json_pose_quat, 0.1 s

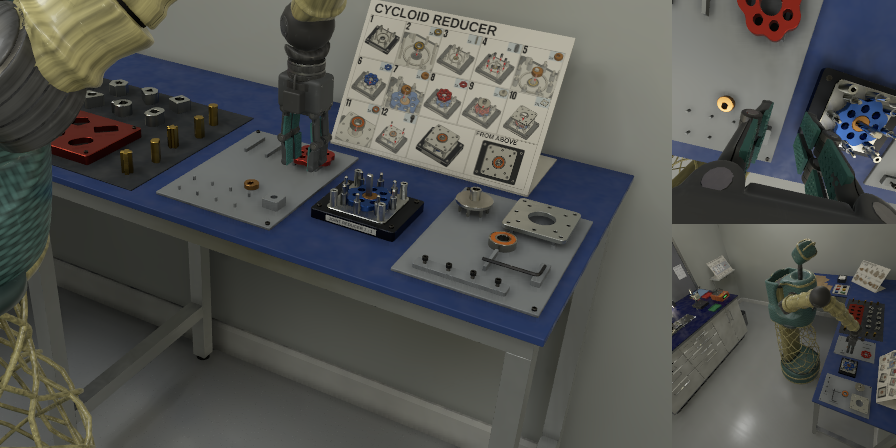R 629 -117 86, 0 0 -100, 26 -97 0, 38. Base. Camera -329 -1062 722, 64 58 -50, 69 -72 5
{"arm": {"position": [0.629, -0.117, 0.086], "rotation": [0.002, 0.992, 0.129, 0.000], "gripper": 0.038}, "base": [0.000, 0.000, 0.000]}

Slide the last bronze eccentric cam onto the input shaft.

{"arm": {"position": [0.608, -0.073, 0.071], "rotation": [-0.001, 0.992, 0.129, 0.000]}}
